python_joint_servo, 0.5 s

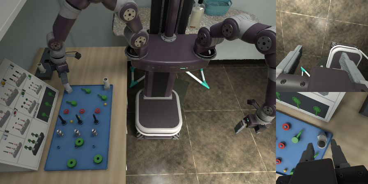R joints 67 18 18 104 4 30 -14, 235 -569 913, 10 -15 -98, -83 -56 0, 42. L joints 26 43 18 89 1 30 -27, 450 371 777, 0 0 -100, 0 -100 0, 94. Torso joints 634. Base. Camera 839 -182 1633, -59 0 -81, -1 100 1
right.servo_j([1.167, 0.308, 0.309, 1.811, 0.069, 0.532, -0.252])
right.gripper.move(0.042)
left.servo_j([0.454, 0.750, 0.323, 1.551, 0.013, 0.516, -0.465])
left.gripper.move(0.094)
torso.move(0.634)
base.move(0.000, 0.000, 0.000)

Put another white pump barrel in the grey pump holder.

right.servo_j([1.162, 0.357, 0.354, 1.812, 0.082, 0.438, -0.263])
left.servo_j([0.455, 0.750, 0.323, 1.551, 0.013, 0.516, -0.466])
